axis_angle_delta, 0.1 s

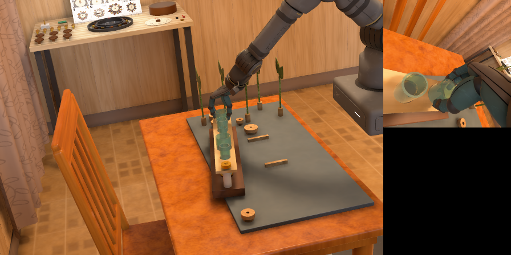R 545 -75 120, 0 0 -100, 74 -67 0, 32, tips 13 17 104, 18 62 105, 3 61 105. Base. Camera 752 1483 845, -6 -90 -43, -99 12 -11

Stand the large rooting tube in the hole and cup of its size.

position: 0.0 0.0 -0.3; rotation: 0.22 0.98 -0.02 0.2; thumb: 0.0 -0.1 0.0; index: 0.0 0.1 0.0; middle: 0.0 0.1 0.0
base: 0.0 0.0 0.0
